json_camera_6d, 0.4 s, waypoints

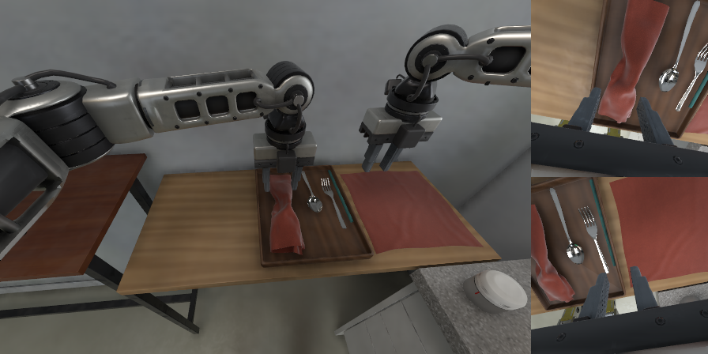R 239 -26 425, 0 70 71, 100 -6 5, 30. L 34 16 439, 0 71 71, 100 -5 5, 50. Base. Head -5 45. Camera 444, 0 -71 -71
{"right": {"position": [0.239, -0.026, 0.425], "rotation": [-0.077, -0.709, 0.701, 0.997, -0.058, 0.051], "gripper": 0.030}, "left": {"position": [0.034, 0.016, 0.439], "rotation": [-0.077, -0.706, 0.704, 0.997, -0.054, 0.054], "gripper": 0.050}, "base": [0.000, 0.000, 0.000], "head": [-0.088, 0.784]}

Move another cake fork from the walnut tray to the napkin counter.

{"right": {"position": [0.233, -0.023, 0.430], "rotation": [-0.077, -0.706, 0.704, 0.997, -0.058, 0.051], "gripper": 0.033}, "left": {"position": [0.029, 0.016, 0.438], "rotation": [-0.077, -0.706, 0.704, 0.997, -0.054, 0.054], "gripper": 0.050}, "base": [0.000, 0.000, 0.000], "head": [-0.088, 0.785]}
